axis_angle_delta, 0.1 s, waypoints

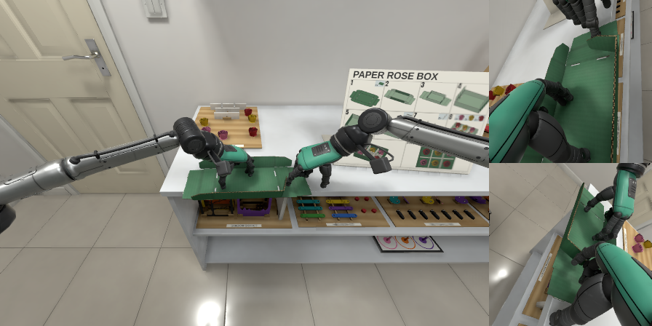R 537 -174 810, 6 -5 -100, 9 99 -4, 57, tips 15 -2 125, 15 96 125, 6 44 74, -10 40 66, -22 39 59. L 569 26 796, 4 1 -100, -60 80 -1, 79, tips 15 0 124, 23 -94 125, 6 -93 125, -10 -40 66, -22 -39 59. Base. Head 0 27. Camera 202 0 1191, 74 0 -67, 0 -100 0

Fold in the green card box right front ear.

right position: 0.8 3.5 0.1; rotation: -0.35 0.04 0.94 0.4; gripper: 5.7; index: 0.0 0.0 0.0; middle: 0.0 -0.1 -0.1; ring: 0.0 0.0 0.0; little: 0.0 0.0 0.0
left position: 0.0 0.1 -0.6; rotation: -0.68 -0.38 -0.63 0.3; gripper: 7.8; thumb: 0.1 0.0 0.0; index: 0.0 0.0 0.0; middle: 0.0 0.0 0.0; ring: 0.0 0.0 0.0; little: 0.0 0.0 0.1
base: 0.0 0.0 0.0
head: -0.1 -0.1
